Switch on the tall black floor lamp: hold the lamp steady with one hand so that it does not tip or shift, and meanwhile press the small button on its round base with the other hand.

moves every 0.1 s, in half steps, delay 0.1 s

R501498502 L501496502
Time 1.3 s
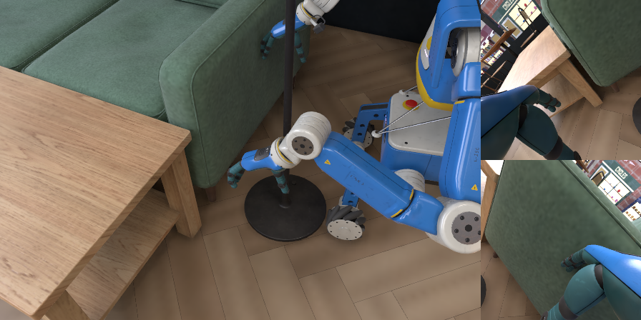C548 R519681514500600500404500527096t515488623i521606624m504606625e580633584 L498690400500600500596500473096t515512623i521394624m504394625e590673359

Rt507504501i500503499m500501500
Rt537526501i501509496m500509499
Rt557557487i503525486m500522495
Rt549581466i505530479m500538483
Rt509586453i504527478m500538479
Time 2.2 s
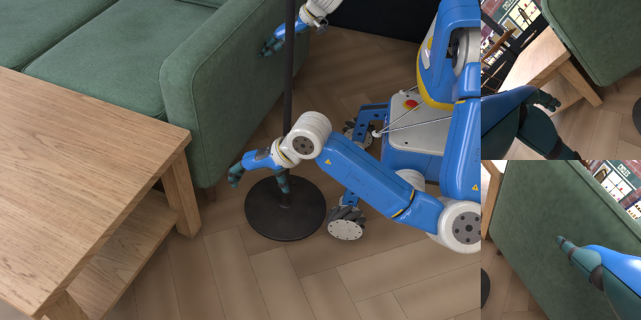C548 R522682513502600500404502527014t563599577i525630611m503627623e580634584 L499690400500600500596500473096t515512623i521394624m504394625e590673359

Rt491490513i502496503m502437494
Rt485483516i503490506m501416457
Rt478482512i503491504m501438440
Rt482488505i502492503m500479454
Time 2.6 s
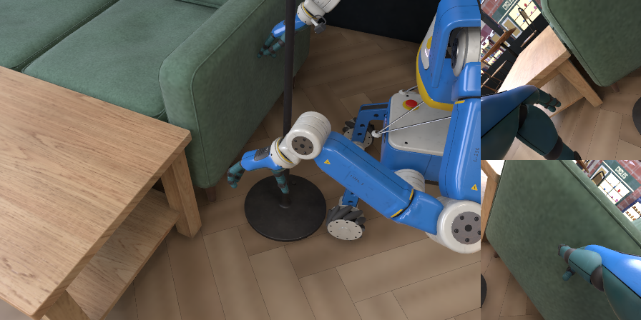C548 R520681514500600500404500527000t550591589i527621617m505560614e580633584 L498690400500600500596500473096t515512623i521394624m504394625e590673359

Rt490494501i501494502
R502496499t498498500i500496502m500500493
Rt500498500
R502502499 L503500500
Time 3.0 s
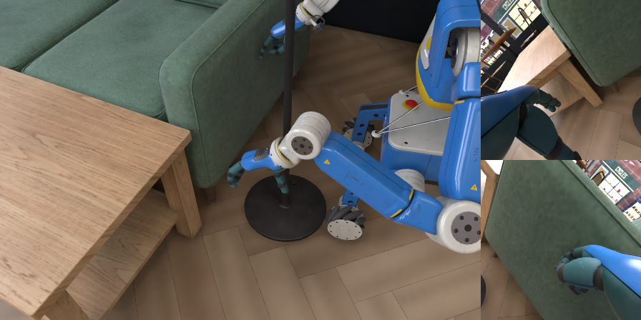C548 R519681514500600500404500527000t533580594i529612621m505540567e580633584 L498690400500600500596500473096t515512623i521394624m504394625e590673359

R501512502i500499500e500516500 L502512499e500516500
R501528502e500532500 L500528500e500532500
R501544502e500546500 L500544500e500546500
R500556500e502552499 L501554502e504550502
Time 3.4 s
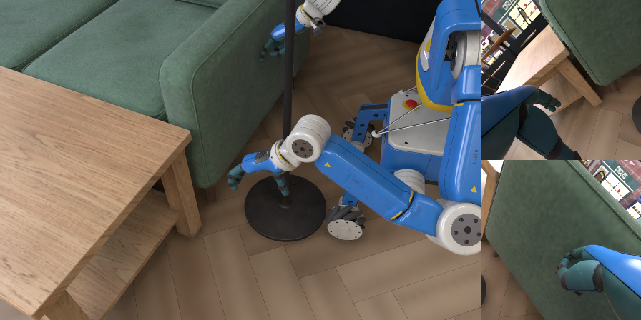C548 R520684514500600500404500527000t533578594i528610621m505540564e580636584 L498693400500600500596500473096t515512623i521394624m504394625e590675359

R502554499e502552499 L503552500e504550502
R502546499e500548500 L501546502e501548502
R503542500e500546500 L500542500e500546500
R501544502e500546500 L500542500e500546500
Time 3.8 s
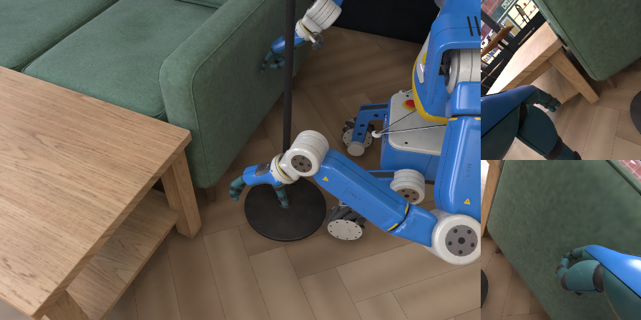C548 R520694514500600500404500527000t533578594i528610621m505540564e580646584 L498703400500600500596500473096t515512623i521394624m504394625e591685359

R501544502e500546500 L500542500e500546500
R500542500e500544500 L501542502e500546500
R500540500e500544500 L501540502e499544498
R500542500e500546500 L501542502e500546500
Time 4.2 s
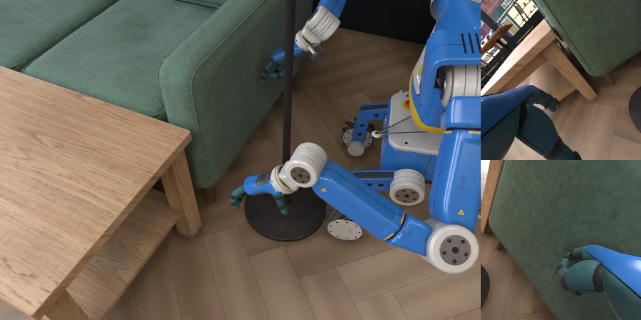C548 R520703514500600500404500527000t533578594i528610621m505540564e580654584 L498712400500600500596500473096t515512623i521394624m504394625e590693359

R500536500e500544500 L500536500e497544500
R501526502e498536501 L500526500e493538498
Le495522496
hold
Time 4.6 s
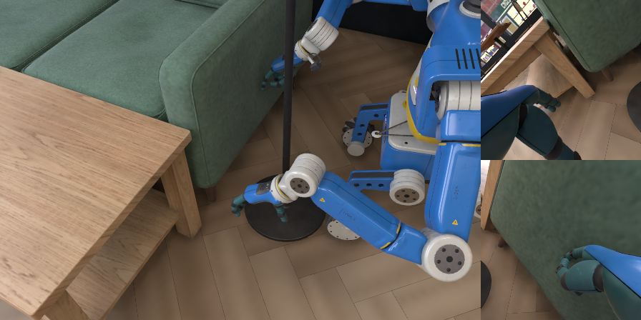C548 R519710514500600500404500527000t533578594i528610621m505540564e580663584 L498720400500600500596500473096t515512623i521394624m504394625e590701359

hold
hold
hold
R508510491500498500500 L506488508509498498500
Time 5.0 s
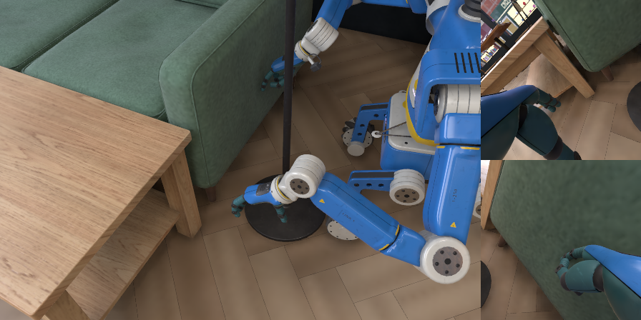C548 R519711514500600500404500527000t533578594i528610621m505540564e580663584 L498720400500600500596500473096t515512623i521394624m504394625e590702359

R517524479 L511478514518498497500
R529540468500496500500 L517466525529496495500
R534550462500494500500 L520460530536496495500
R537556459500492500500 L523454533541494494500
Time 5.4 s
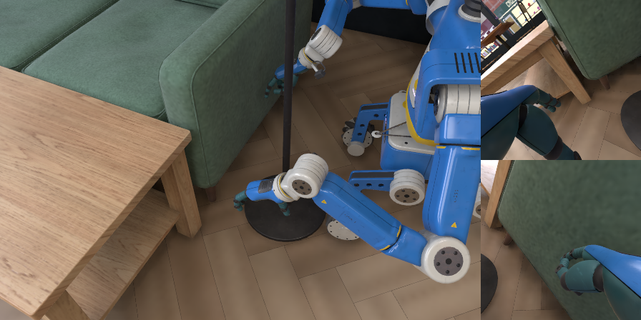C548 R522715511500600500403500526000t533578594i528610621m505540564e579666582 L500717403502599510597501474096t515512623i521394624m504394625e590703359

R536558458498492501500 L523454533541494494500
R535558461498492501500 L522456536542494493500
R535562461500494500500 L523456537542494493500
R534562462500494500500 L522458536542494493500
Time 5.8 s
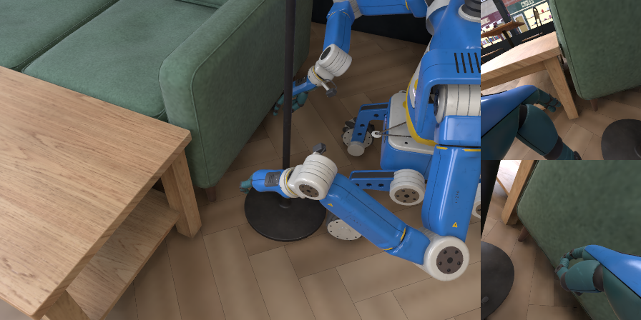C548 R530728502500600500402500520000t533578594i528610621m505540564e578673579 L505707412506591540598503479096t515512623i521394624m504394625e592707363

R532562463500494500500 L523458537541494494500
R533564465498492501500e509548476 L522460539542494493500
R531566464500492500500e508544474 L522460539542494493500
R529566465500492500500e487514472 L520462540542496493500
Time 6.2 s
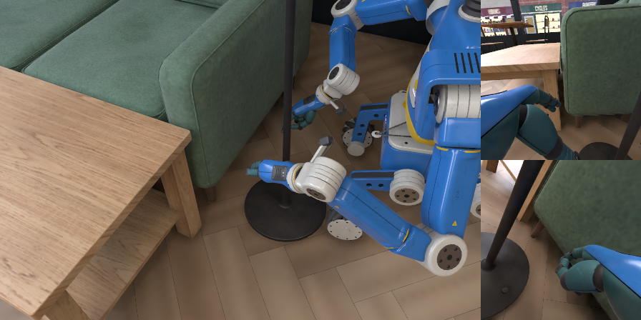C548 R535738496500600500401500516000t533578594i528610621m505540564e578682574 L509700419507579561599504484096t515512623i521394624m504394625e594712368

R527566467500494500500e455474467 L521462541544494494500
R525568471498494501500e436450458 L521464541542494493500
R523570475498494501500e432448444 L523464543541494494500
R521572479500492500500e435450434 L522466546541496494500
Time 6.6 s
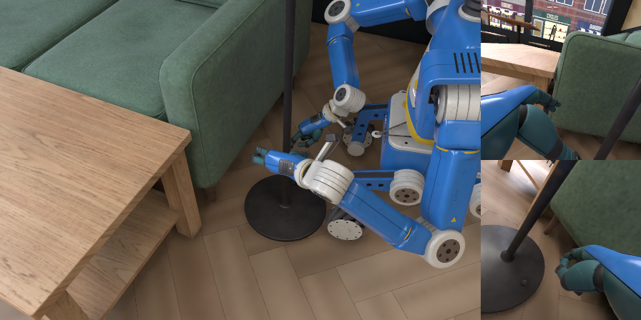C548 R540752489500600500401500512000t533578594i528610621m505540564e572680567 L513693427508559581599503488096t515512623i521394624m504394625e598717376

R518572481500492500500e442460424 L519470548541494494500
R513568485499494498500e452468424 L516474548541496494500
R508560491499496498500e463476428 L514478545535496496500
R504546495500496500500e474484442 L511486534528496497500
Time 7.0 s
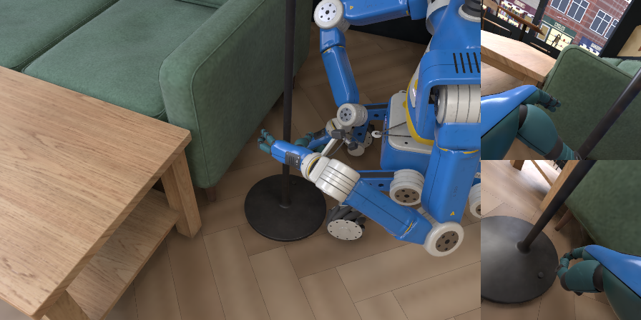C548 R544768485500600500400500507000t533578594i528610621m505540564e561672553 L517686438507532595600501493096t515512623i521394624m504394625e602723387

R502532499500496500500e483490458 L507492525518496497500
R500516500e491494479 L504496515509498498500
hold
hold
